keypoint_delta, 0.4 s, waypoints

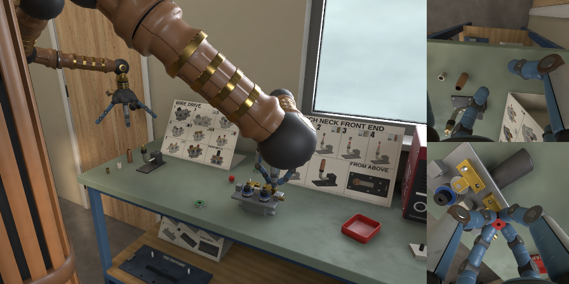R 210 491 919, -1 100 -1, 96 1 -29, 16, tips 0 -17 177, 18 -2 179, 1 19 178, -18 2 179. L -458 438 1476, 0 100 0, -33 0 94, 50, tips 0 35 179, 146 0 157, 0 -35 179, -146 0 158. Base. Camera 606, 0 35 94, 100 1 0

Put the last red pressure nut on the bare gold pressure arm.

R501498501495501501504501497t500497500i503499499m501503500r498500499 L500500500502500495499500504t500500499i499500500m500500501r500500500 B500500500
